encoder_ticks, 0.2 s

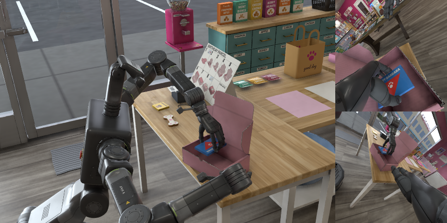R joints 87 82 -56 95 128 -80 -55, 467 -371 902, 6 17 -98, 34 92 18, 30, tips 55 104 74, 27 143 97, 5 153 102, -18 145 97, -40 123 85. L joints -45 144 64 114 99 -38 18, 484 32 858, 0 0 -100, -52 85 0, 75, tips 15 -5 124, 21 -95 127, 5 -94 125, -13 -93 122, -28 -94 107. Torso joints 132. Base. Camera 152 -1347 1738, 10 89 -45, 99 -14 -5
3043,2976,1410,3125,3501,1138,1424,30,55,104,74,27,143,97,5,153,102,-18,145,97,-40,123,85,1535,3690,2778,3347,3176,1611,2254,75,15,-5,124,21,-95,127,5,-94,125,-13,-93,122,-28,-94,107,132,0,0,2048

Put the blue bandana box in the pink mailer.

3041,2976,1409,3125,3501,1139,1423,30,55,104,74,27,143,97,5,154,101,-18,145,97,-40,123,85,1511,3700,2750,3353,3120,1647,2288,60,15,-21,124,21,-95,127,5,-86,125,-13,-89,122,-28,-94,108,133,0,0,2048
